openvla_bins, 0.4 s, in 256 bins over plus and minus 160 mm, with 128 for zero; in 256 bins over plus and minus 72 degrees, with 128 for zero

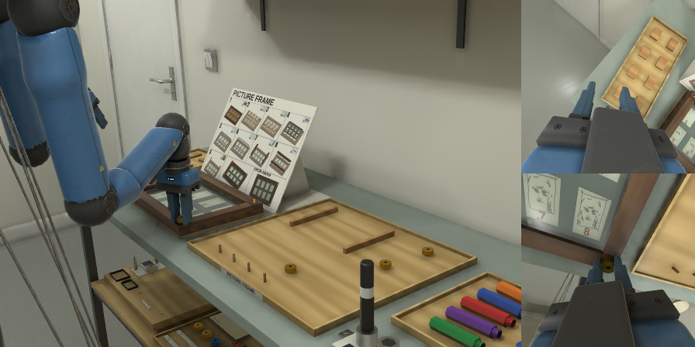R -192 106 1515, 5 94 33, 89 11 -45, 24. L -517 -159 1954, 29 61 74, 90 9 -43, 46. Base. Camera 1470, -5 -95 -31

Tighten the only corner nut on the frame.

128 129 128 131 185 148 47 128 128 128 128 128 128 125 128 128 128
